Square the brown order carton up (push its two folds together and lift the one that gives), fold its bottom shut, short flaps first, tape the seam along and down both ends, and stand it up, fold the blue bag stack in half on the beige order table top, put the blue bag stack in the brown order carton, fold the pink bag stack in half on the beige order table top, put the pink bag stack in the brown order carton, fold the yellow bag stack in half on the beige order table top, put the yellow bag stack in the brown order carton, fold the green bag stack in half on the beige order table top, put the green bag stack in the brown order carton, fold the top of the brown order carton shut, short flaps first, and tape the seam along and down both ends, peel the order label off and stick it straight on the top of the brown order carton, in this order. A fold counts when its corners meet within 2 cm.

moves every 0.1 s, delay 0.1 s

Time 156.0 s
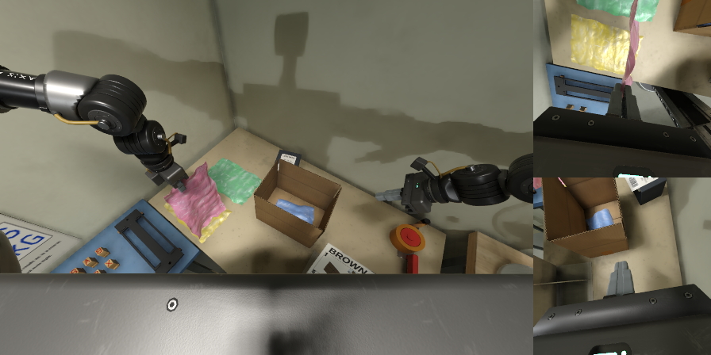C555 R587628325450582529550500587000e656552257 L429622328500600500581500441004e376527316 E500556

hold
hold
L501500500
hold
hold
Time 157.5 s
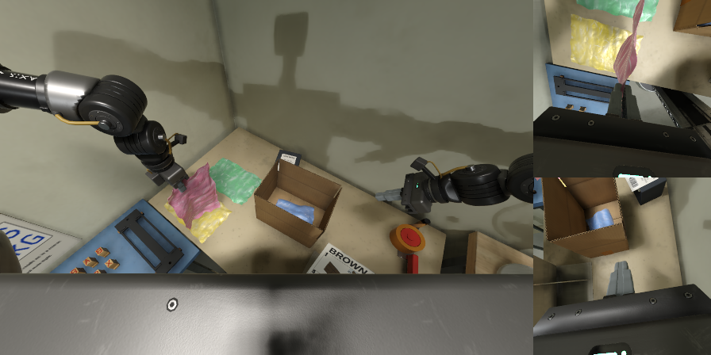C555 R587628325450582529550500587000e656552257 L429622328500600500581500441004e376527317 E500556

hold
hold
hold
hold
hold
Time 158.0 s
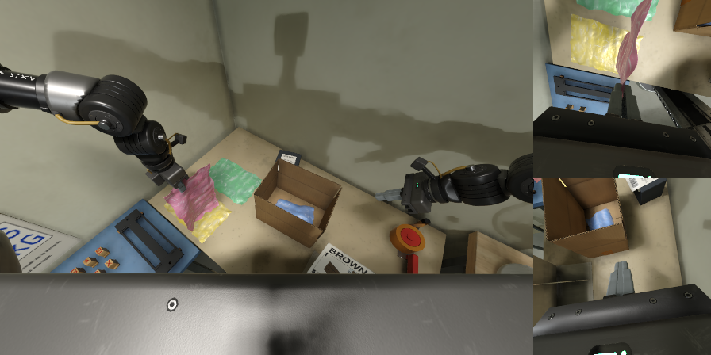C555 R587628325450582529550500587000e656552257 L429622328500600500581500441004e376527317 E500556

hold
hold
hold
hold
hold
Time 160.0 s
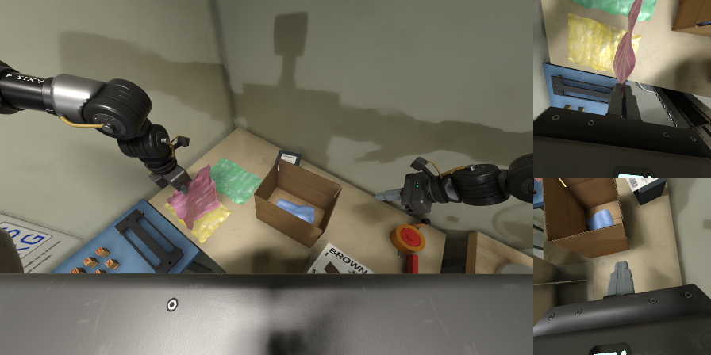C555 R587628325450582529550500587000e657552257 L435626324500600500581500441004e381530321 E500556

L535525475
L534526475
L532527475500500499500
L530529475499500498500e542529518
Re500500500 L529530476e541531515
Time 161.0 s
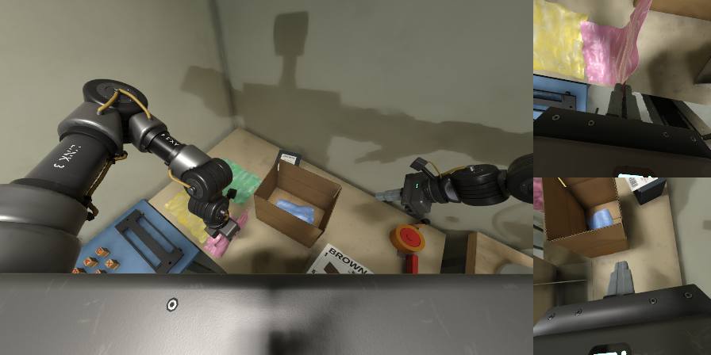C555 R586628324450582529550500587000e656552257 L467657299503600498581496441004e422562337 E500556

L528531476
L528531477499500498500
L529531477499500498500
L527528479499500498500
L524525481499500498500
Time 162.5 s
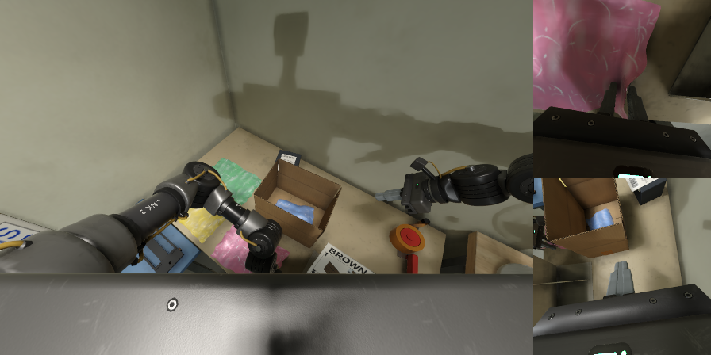C555 R586628325450582529550500587000e656552257 L499691274510599493580488442034e449602320 E500556

L500500500
hold
hold
L500497500
L501484501
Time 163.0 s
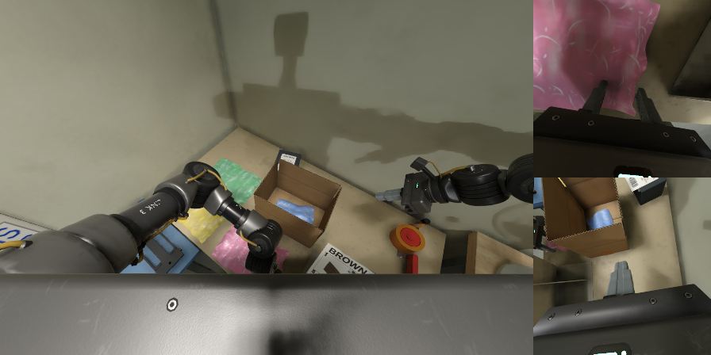C555 R586628325450582529550500587000e656552257 L499690274510599493581488442051e450602320 E500556

L504470504
L509465509
L511469513
L508481510
hold
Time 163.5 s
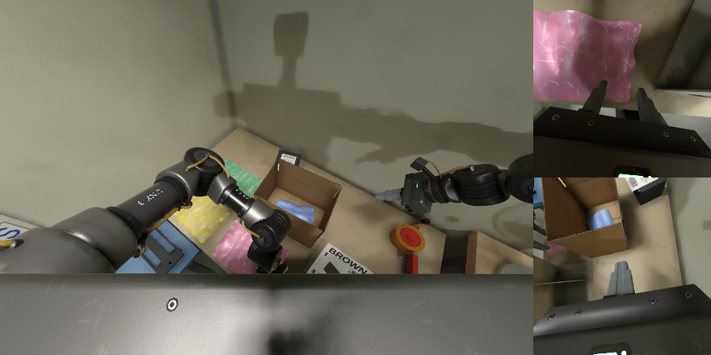C555 R586628325450582529550500587000e656552257 L502676278510599493580488442051e454592325 E500556

hold
L499500500
L501501500500499500500
L506508500501497503500
L511516499503494505500
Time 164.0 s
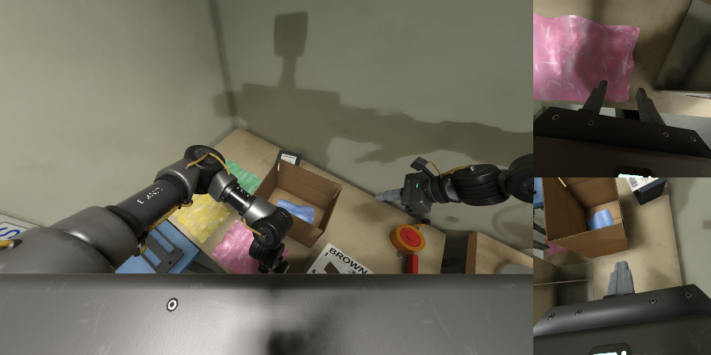C555 R587628325450582529550500587000e656552257 L504677279509599494582490443051e456592324 E500556

L514520497504492507500
L513522497505492507500
L508524498
L503527500501498501500
L500524501500499500500
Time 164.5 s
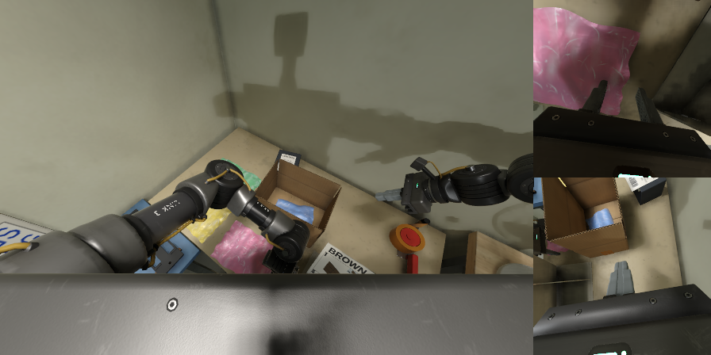C555 R586628325450582529550500587000e656552257 L508689278500600500587500451051e466599317 E500556

L498517501e495513493
L499508500e496508496
Le497504498
hold
L500501500500500500460
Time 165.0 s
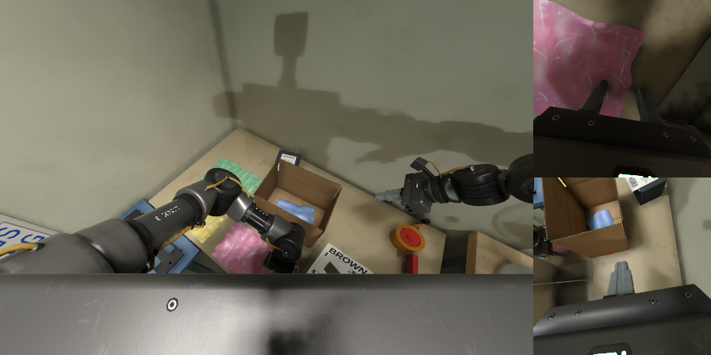C555 R586628325450582529550500587000e656552257 L508694278500600500588500452051e465603315 E500556

L500501500500500500460
L500501500500500499460
L500500499500500499462
hold
hold
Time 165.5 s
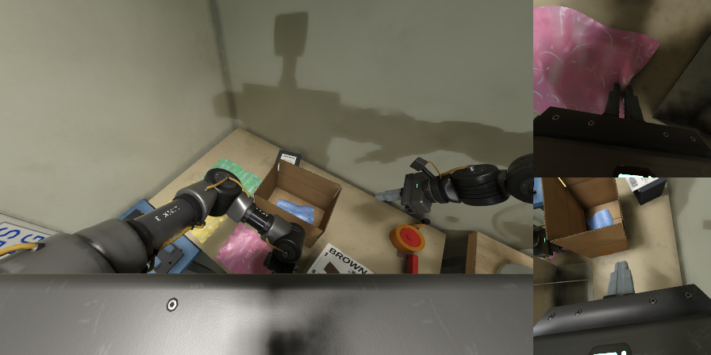C555 R586628325450582529550500587000e656552257 L509694278500600500588500452006e465603314 E500556

L498499501
L490488506
L480475511499501499500
L474469514498501497500
L471471515497500496500
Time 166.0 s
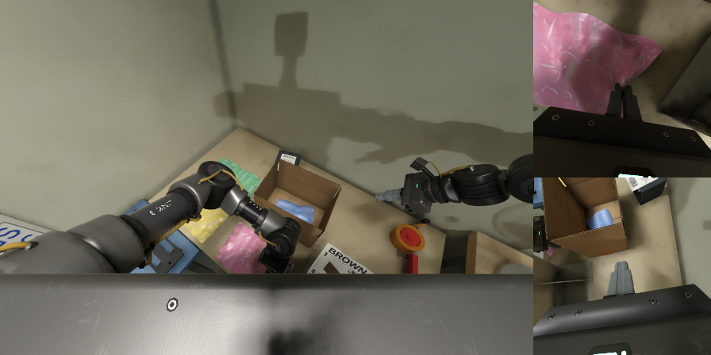C555 R586628325450582529550500587000e656552257 L502686281502600499587498451006e457598321 E500556

L470472516496500495500
L471472516496500494500
L471473517497500494500
L473475515497500495500
L482483510
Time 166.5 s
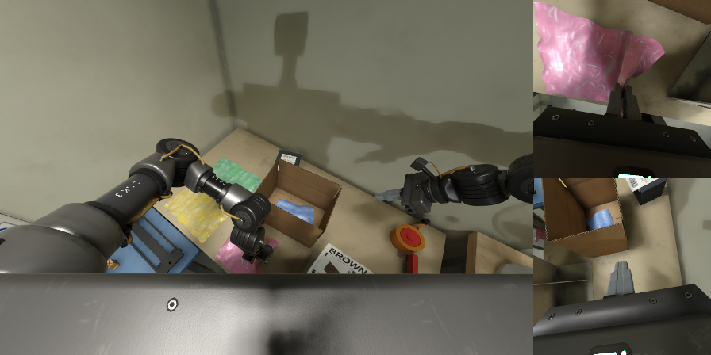C555 R587628324450582529550500587000e656552257 L487672290512599494587487452006e433587330 E500556

hold
L500500500499500499500
hold
L500500500
hold
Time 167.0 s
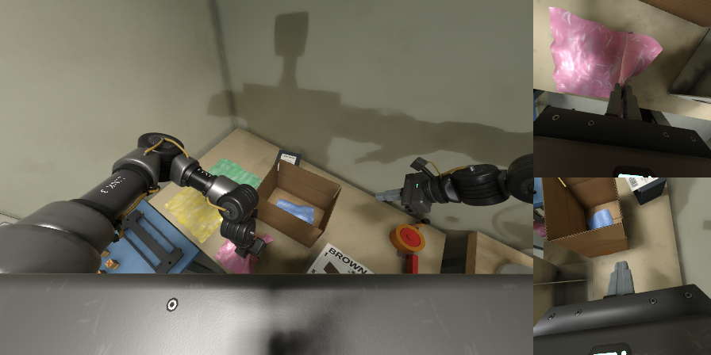C555 R586628325450582529550500587000e656552257 L485670291513599492586485452006e428586331 E500556

hold
hold
hold
hold
L487506507497501496500
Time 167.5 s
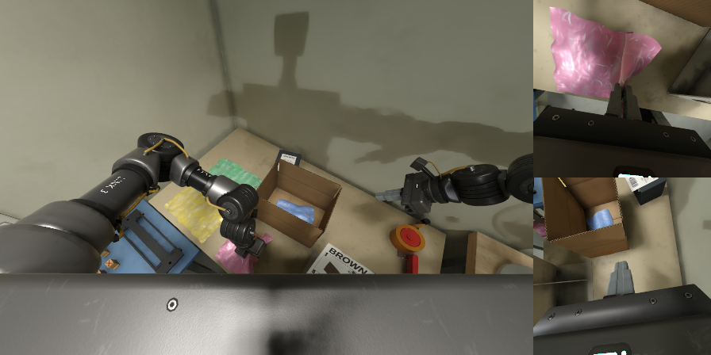C555 R586628325450582529550500587000e656552257 L485670291513599492586485452006e429586331 E500556

L474512514495502491500
L467516519493502488500
L467516519494502488500e427503476
L472517517495501489500
L479518513496501491500
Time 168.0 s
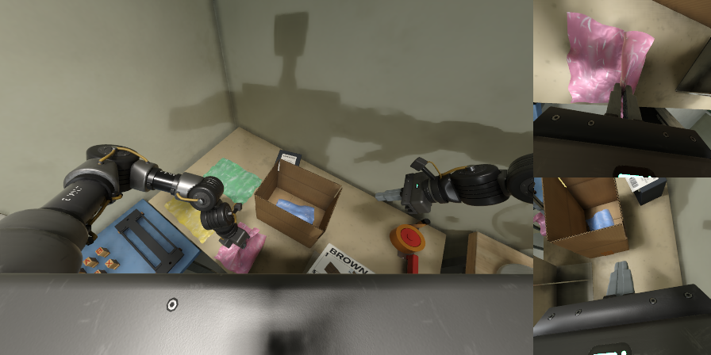C555 R587628324450582529550500587000e657552257 L472678299529594482581466452006e396589321 E500556

L484520511496501493500
L485521510496500494500
L483522510496500494500
L483520509497500494524
L489512506
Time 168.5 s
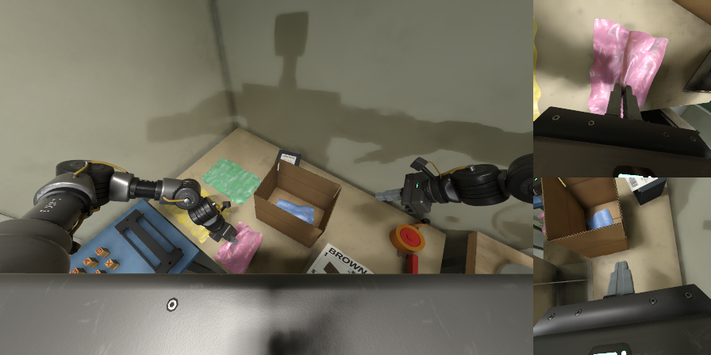C555 R587628324450582529550500587000e656552257 L463688304539589476576454454011e385593313 E500556

R500500500
L501500500
L500498500
L495485503
L492471505501500502540
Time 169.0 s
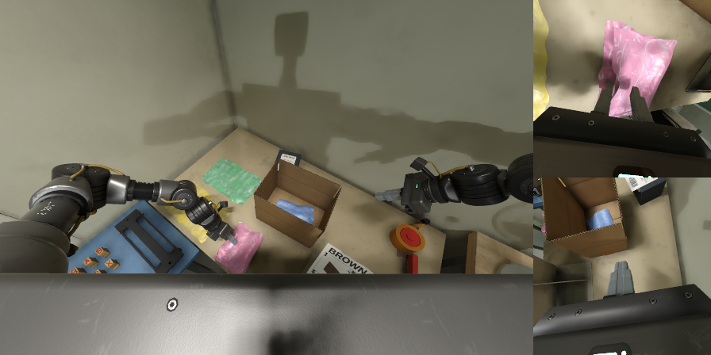C555 R586628325450582529550500587000e656552257 L461687305540588476575453454030e382592312 E500556

L498466501504500507540
L508471495507500512540
L517478490508500514540
L522484488508500514540e553492531
L526491485508500515533
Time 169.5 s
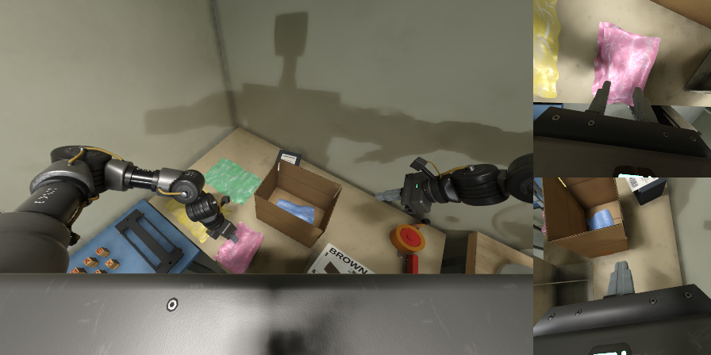C555 R586628325450582529550500587000e656552257 L466674302523596486582473450054e393584322 E500556

L528497482509500515500
L532501479509500515500e599502522
L532502480508500513500e603493514
L521501488506500509500
L509500496
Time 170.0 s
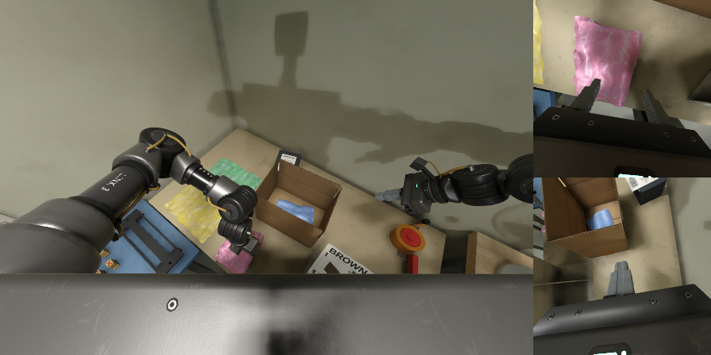C555 R586628325450582529550500587000e656552257 L479674294501600500586499448073e436583332 E500556

hold
hold
hold
L500500499
L502500499
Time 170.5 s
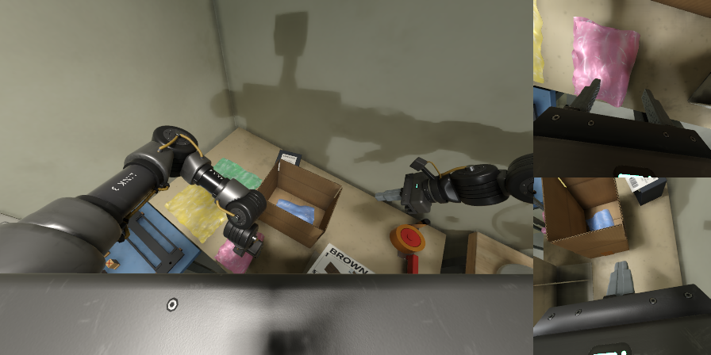C555 R587628325450582529550500587000e657552257 L480674294500600500586500448073e438583332 E500556

L502500499
hold
hold
hold
hold
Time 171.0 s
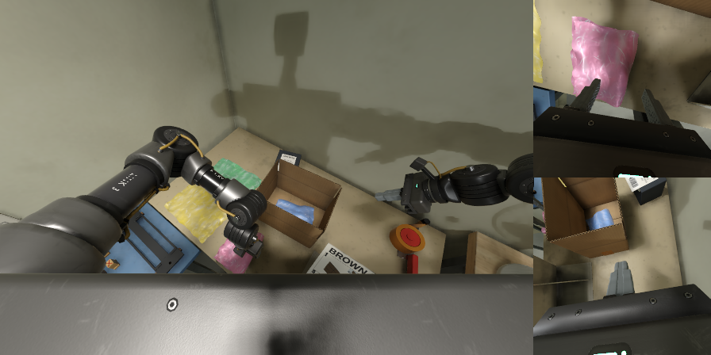C555 R587628325450582529550500587000e657552257 L480674294500600500586500448073e439583332 E500556

L499519500
L498537500
L496544500500499501500
L497536501
L499527500
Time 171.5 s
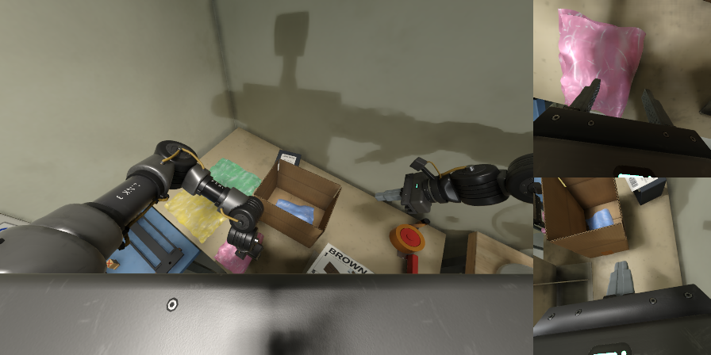C555 R587628325450582529550500587000e656552257 L480689294499600500586501449073e435594327 E500556

L500518499
L501509499
L500503500
L500502500500500499460
L499502500500500499460
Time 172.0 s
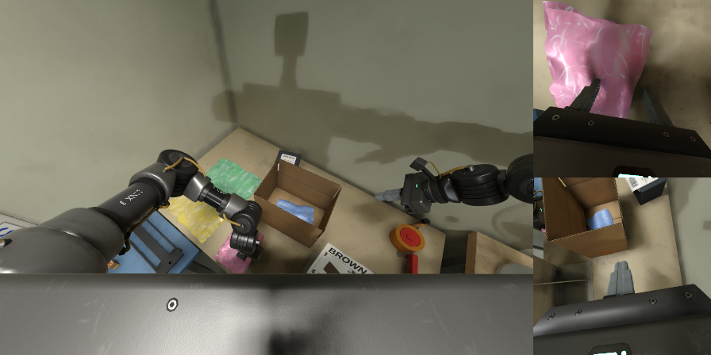C555 R586628325450582529550500587000e656552257 L479693294499600501586501449073e435597326 E500556

L499502500499500499460
L500502500499500499460
L501502499499500499460
L500502499499500499490
L500503499499500499490
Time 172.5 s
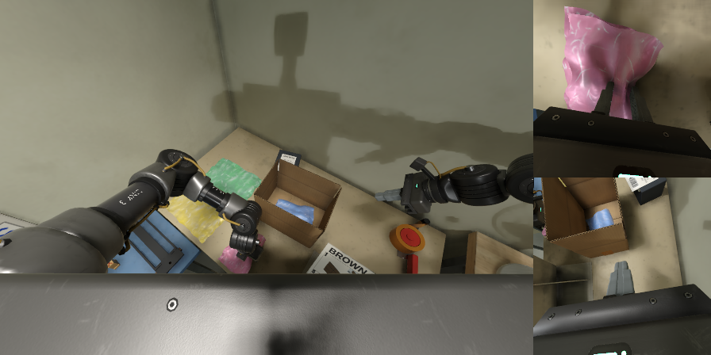C555 R586628325450582529550500587000e656552257 L480693294499600500586501449019e434596326 E500556

L499503500500500500491
L499503500500500500490
L499503500500500499490
L499503500500500499490
L499503500500500500490
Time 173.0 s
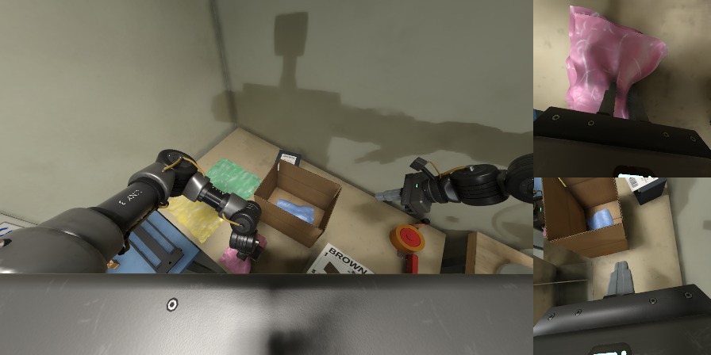C555 R586628325450582529550500587000e656552257 L479693294500600501586500449016e434596326 E500556

L499503500499500500492
L500503499499500500492
R500500500 L500503499500500500492
L499503500500500500500
L499503500
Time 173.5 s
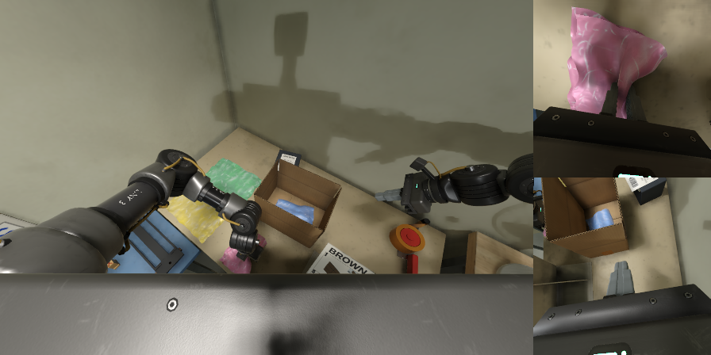C555 R586628325450582529550500587000e656552257 L480693294500600500586501449015e434596326 E500556

hold
hold
L498477501e502483509
L497451502499498500500e505465518
L497435502499492500495e507452522
L499434500498486500495e514441522
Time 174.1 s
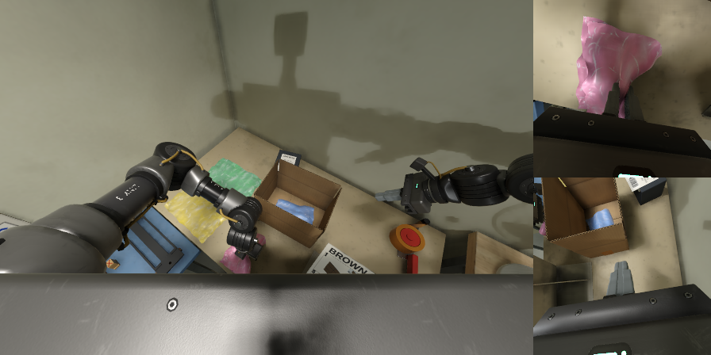C555 R587628324450582529550500587000e656552257 L479680294500600500587500451010e436585331 E500556

L500433499498481500495e515434520
L500434499497477500500e512430515
L501433498496475500500e510424509
Re500500500 L501433499496474500500e503424505
L503434500496474500500e494429500
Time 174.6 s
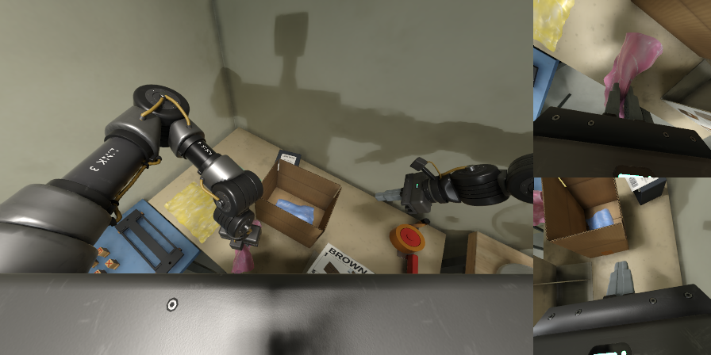C555 R586628324450582529550500587000e656552257 L479647294502600496599497486009e441549338 E500556

L507435503496473500500
L513443509496472500500
L521450516496471499500
L531460525496471499500
L538471532496472499500
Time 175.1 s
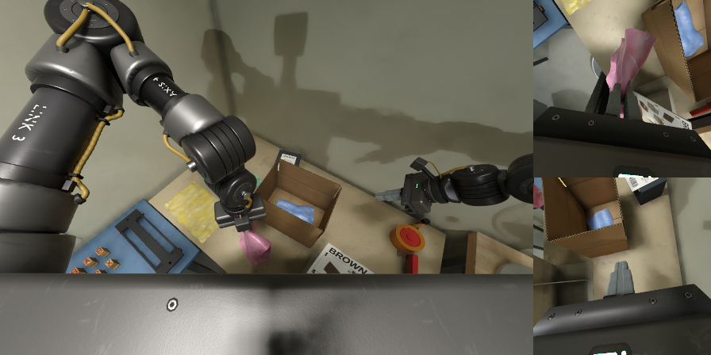C555 R587628325450582529550500587000e656552257 L486618299507599492594496534007e435523335 E500556

L544483538497474500500
L549491542497475500500
L551497543498476499500e529504498
L550499544498477499500e530510499
L550500544498477499500
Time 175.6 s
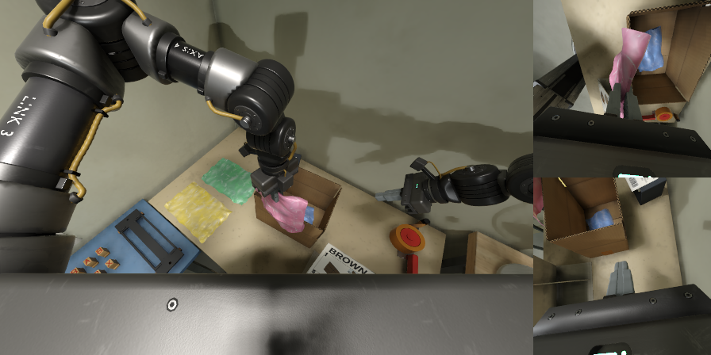C555 R586628324450582529550500587000e656552257 L510611319511599490570499572007e446523334 E500556

L546500541498479499500
L530501526499486499500
L512501510
hold
hold
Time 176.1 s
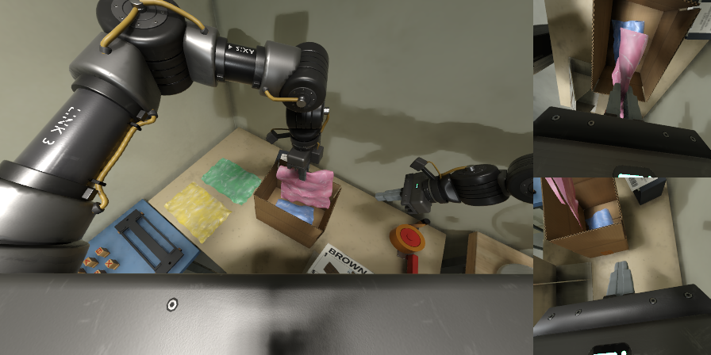C555 R586628324450582529550500587000e656552257 L525611333514598490550501586007e455527332 E500556

hold
hold
L500500500
L500500501
hold
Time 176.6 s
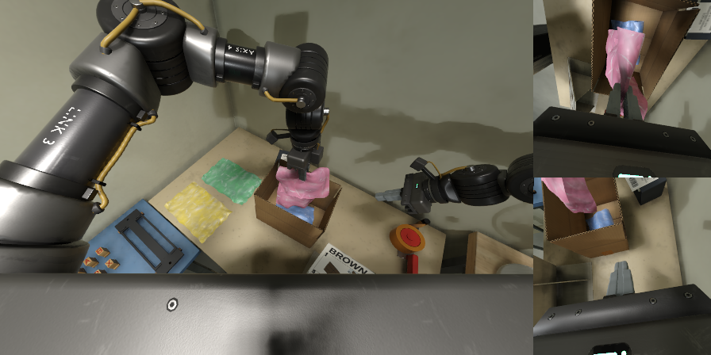C555 R586628324450582529550500587000e656552257 L525611333515598491551500586007e455527333 E500556

hold
hold
hold
hold
hold
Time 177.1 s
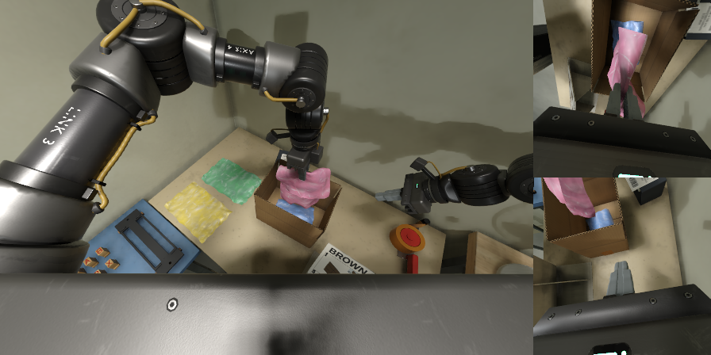C555 R587628325450582529550500587000e656552257 L525611333515598491551500586007e456527333 E500556

hold
hold
hold
hold
hold
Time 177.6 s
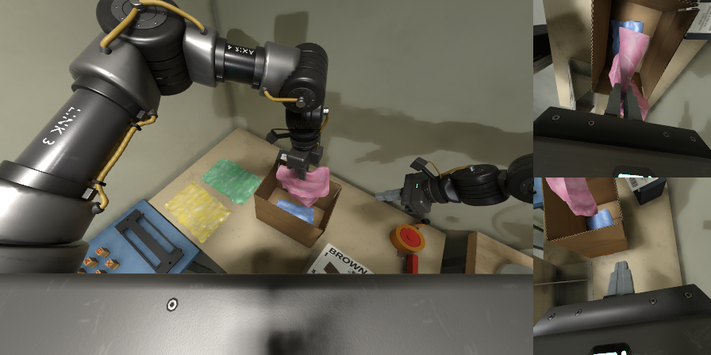C555 R587628325450582529550500587000e656552257 L525611333515598491551500586007e456527333 E500556

hold
hold
hold
hold
hold
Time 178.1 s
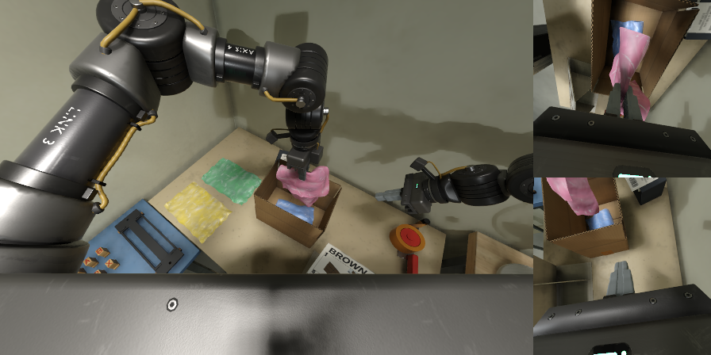C555 R586628325450582529550500587000e656552257 L525611333515598491551500586007e456527333 E500556

hold
hold
hold
hold
hold
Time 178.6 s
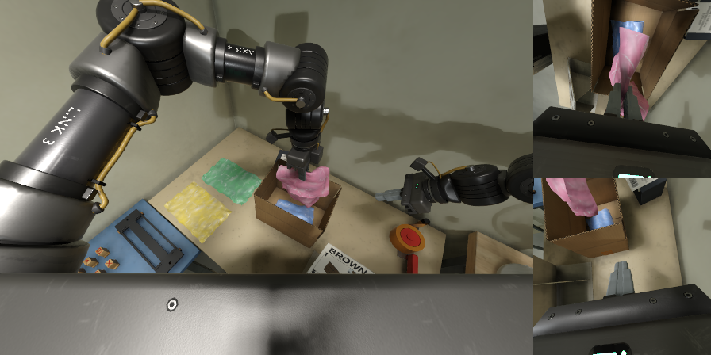C555 R586628325450582529550500587000e656552257 L525611333515598491551500586007e455527333 E500556

hold
hold
hold
hold
hold
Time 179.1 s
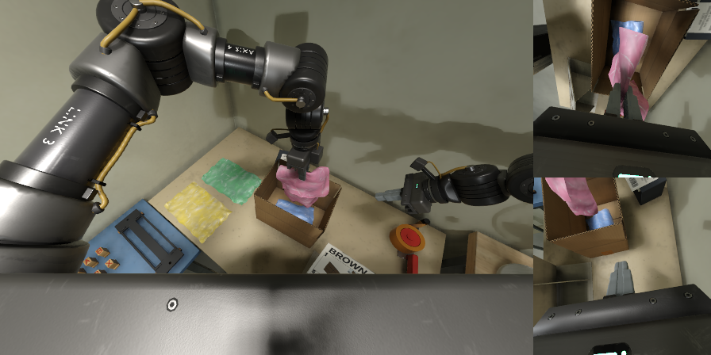C555 R586628325450582529550500587000e656552257 L525611333515598491551500586007e456527333 E500556

hold
hold
hold
hold
hold
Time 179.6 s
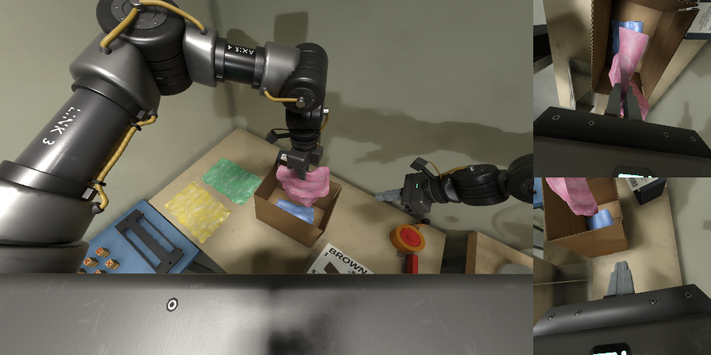C555 R586628325450582529550500587000e656552257 L525611333515598491551500586007e456527333 E500556

hold
hold
hold
L496477494501505499500
L492456488502512499500
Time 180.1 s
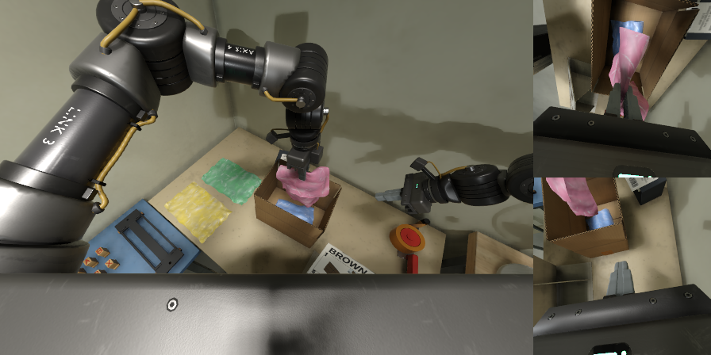C555 R586628324450582529550500587000e656552257 L525611333515598491551500586007e455525332 E500556

L486455479504521498500
L482471471504527498500
L480487467504531497500
L480498467504532497500
L480506467504531498500e487494500
